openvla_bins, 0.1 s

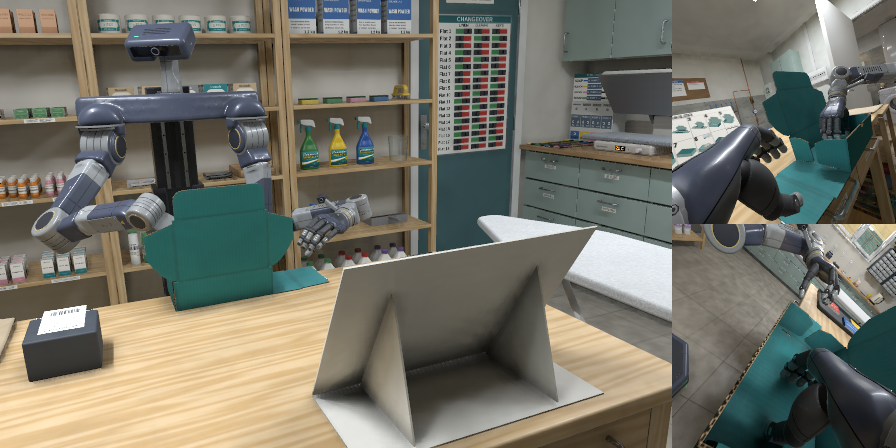R -322 155 1339, 5 97 25, 92 -13 36, 62, tips 16 7 124, 21 84 125, 5 84 125, -13 85 122, -27 87 109. L -79 63 1454, -57 79 -25, 15 40 91, 58, tips 15 -12 124, 21 -86 126, 4 -84 125, -12 -85 121, -27 -87 109. Base. Camera 1347, -3 -97 -25

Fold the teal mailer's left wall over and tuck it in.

128 128 128 128 128 128 158 128 128 128 128 128 128 128 128 128 128 128 128 128 128 128 131 130 133 117 137 124 160 128 128 128 128 128 128 128 128 128 128 128 128 128 128 128 128 128 128
